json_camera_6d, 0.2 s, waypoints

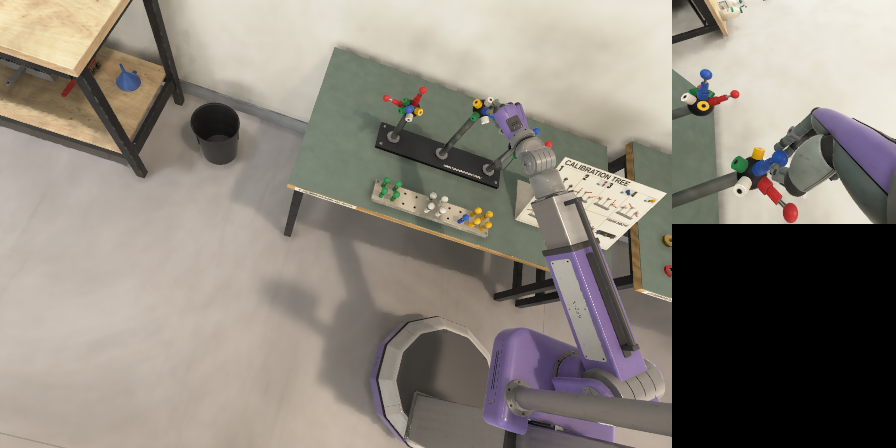R 485 -335 1144, 3 -41 91, -46 -81 -35, 16, tips 15 31 121, 24 61 123, 6 62 123, -8 29 64, -17 31 57. Base. Camera 1960, 20 -33 -92
{"arm": {"position": [0.485, -0.335, 1.144], "rotation": [-0.887, 0.408, 0.217, -0.461, -0.814, -0.352], "gripper": 0.016, "thumb": [0.015, 0.031, 0.121], "index": [0.024, 0.061, 0.123], "middle": [0.006, 0.062, 0.123], "ring": [-0.008, 0.029, 0.064], "little": [-0.017, 0.031, 0.057]}, "base": [0.000, 0.000, 0.000]}

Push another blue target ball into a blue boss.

{"arm": {"position": [0.484, -0.338, 1.149], "rotation": [-0.885, 0.406, 0.228, -0.463, -0.818, -0.342], "gripper": 0.001, "thumb": [0.019, 0.061, 0.107], "index": [0.021, 0.045, 0.117], "middle": [0.006, 0.046, 0.115], "ring": [-0.008, 0.029, 0.062], "little": [-0.017, 0.031, 0.057]}, "base": [0.000, 0.000, 0.000]}
